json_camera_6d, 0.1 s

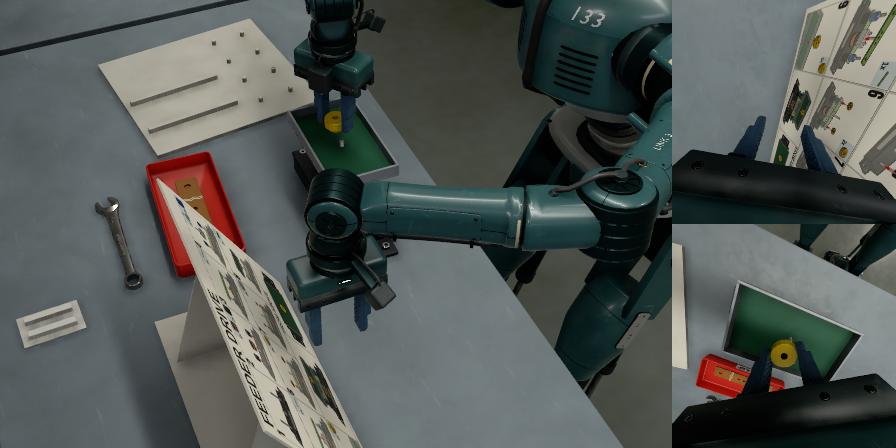R -1 -160 1557, 3 72 69, 84 36 -41, 32. L 3 127 1271, 2 72 70, -93 27 -26, 50. Base. Camera 1128, -2 -72 -69
{"right": {"position": [-0.001, -0.160, 1.557], "rotation": [0.543, -0.593, 0.595, 0.839, 0.360, -0.408], "gripper": 0.032}, "left": {"position": [0.003, 0.127, 1.271], "rotation": [0.375, 0.640, -0.671, -0.927, 0.273, -0.258], "gripper": 0.050}, "base": [0.000, 0.000, 0.000]}

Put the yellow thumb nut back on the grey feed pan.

{"right": {"position": [0.007, -0.150, 1.559], "rotation": [0.389, -0.647, 0.656, 0.921, 0.252, -0.297], "gripper": 0.000}, "left": {"position": [0.003, 0.127, 1.271], "rotation": [0.376, 0.640, -0.670, -0.927, 0.273, -0.258], "gripper": 0.050}, "base": [0.000, 0.000, 0.000]}
